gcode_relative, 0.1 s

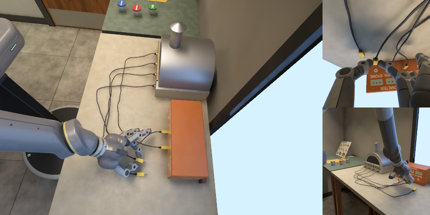R 645 -174 65, 59 5 -81, 4 99 10, 11, tips 0 -20 176, 30 110 168, 0 14 177, -30 110 168. Camera 699 -285 738, 1 46 -89, 99 15 9

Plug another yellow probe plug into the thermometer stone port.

G91 G1 X1.7 Y-8.5 Z-1.5 A0.1 B0.0 C-0.9 S0.4
